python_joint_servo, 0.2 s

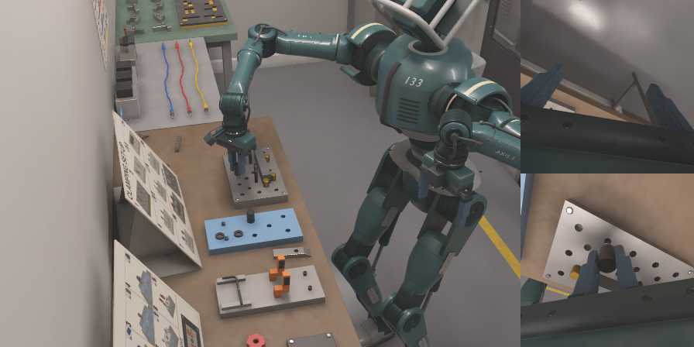R joints 98 40 -106 91 -84 79 27, 506 -204 88, 0 0 -100, 38 -93 0, 21. L joints 110 92 -83 134 109 -109 46, 269 351 226, 0 0 -100, 0 100 0, 110. Torso joints 429. Base. Camera 1127 1121 1108, -38 -72 -58, -87 48 -3
right.servo_j([1.707, 0.700, -1.855, 1.582, -1.463, 1.372, 0.471])
right.gripper.move(0.021)
left.servo_j([1.915, 1.603, -1.452, 2.344, 1.899, -1.903, 0.797])
left.gripper.move(0.110)
torso.move(0.429)
base.move(0.000, 0.000, 0.000)

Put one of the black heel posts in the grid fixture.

right.servo_j([1.677, 0.707, -1.868, 1.584, -1.492, 1.339, 0.477])
right.gripper.move(0.010)
